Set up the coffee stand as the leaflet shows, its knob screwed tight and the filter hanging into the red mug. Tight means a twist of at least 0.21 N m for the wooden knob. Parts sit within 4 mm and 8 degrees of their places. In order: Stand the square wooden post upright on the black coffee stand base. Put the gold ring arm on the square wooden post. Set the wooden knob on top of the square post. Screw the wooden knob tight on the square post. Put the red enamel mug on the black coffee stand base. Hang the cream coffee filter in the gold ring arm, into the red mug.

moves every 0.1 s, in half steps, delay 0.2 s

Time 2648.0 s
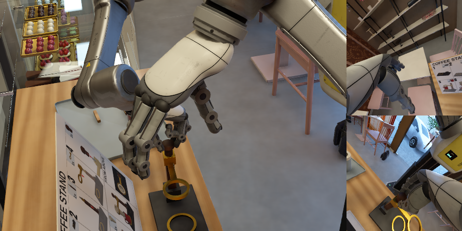C536 R483682471501600500588499547021t515532634i525569635m509569635r489545561e469601533 L491603374500600500583500556104t509510633i525388635m507387635r489387631e576600347

R503496501500516500500t505541481
R503496501500516500500t505541481m497481491
R503498501500518500500t506540481
R503498501500518500500t506540481i495478491
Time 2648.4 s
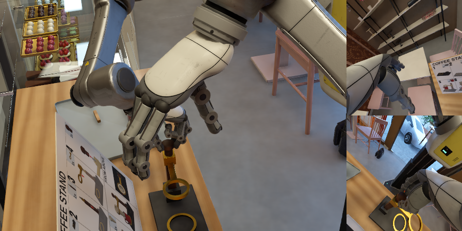C536 R483681471501600500593499537020t516532634i528569636m508567634r489547560e469601536 L491603374500600500583500556104t509510633i525388635m507387635r489387631e576600347

R504496502498516501500t506541481m499484493
R504496502498516501500t506540481
R502496503500516500500t506540481m499485493
R502498503500516500500t506541481
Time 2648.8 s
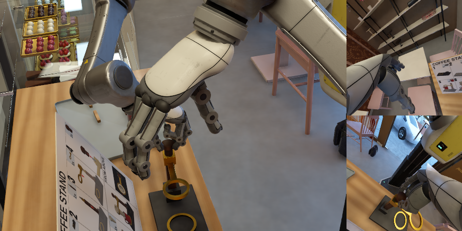C536 R483681471500600500596500528019t516532634i528569636m507565634r489547560e470602538 L491603374500600500583500556104t509510633i525388635m507387635r489387631e576600347

R502498503500518500500t506541481
R505496504500518500500t506540481i494477491
R504498502500518500500t506540481
R502498503500516500500t506541481
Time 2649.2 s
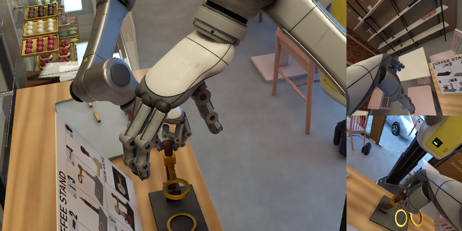C536 R483681471501600500599499517019t516532634i528569636m506565634r489547560e470602541 L491603374500600500583500556104t509510633i525388635m507387635r489387631e576600347

R503496505500514500500t506540481m500488494
Rt506540481i494476490m500489495
R503498505498506501500t506540481
Rt506540481
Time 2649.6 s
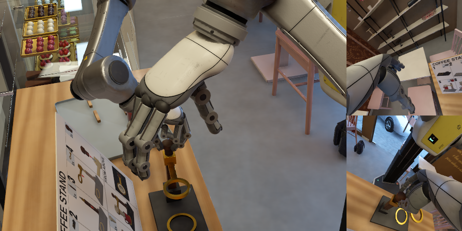C536 R483681470501600500600499509018t516532634i529569636m507563634r489547560e470602543 L491603374500600500583500556104t509510633i525388635m507387635r489387631e576600347

Rt506540481i492475490
Rt506540481
Rt504527490i495483494m500493497
Rt501506499i501495499m500499500
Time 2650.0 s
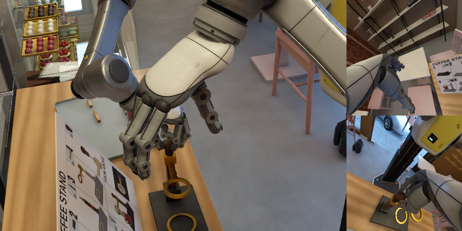C536 R483681471501600499600499508017t516533634i527570636m507561633r489547560e471602543 L491603374500600500583500556104t509510633i525388635m507387635r489387631e576600347

R502498503t500499500i503499500m500502501
Rt500499500i502500500
Rm500503500
Rt500500499i501500500
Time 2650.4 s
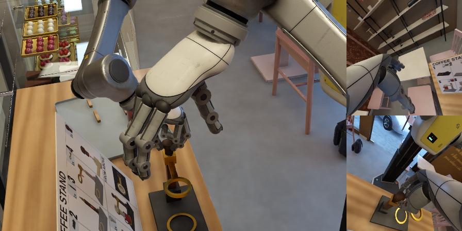C536 R483681470501600499600499507020t515531634i529571636m507562634r489547560e471602543 L491603374500600500583500556104t509510633i525388635m507387635r489387631e576600347

Rt500497499i500503499m500505500
Rt499494500i499506499m500510501r500498504
Rt498491500i497508499m500516501r500497507
Ri496506500m500513501r500497507
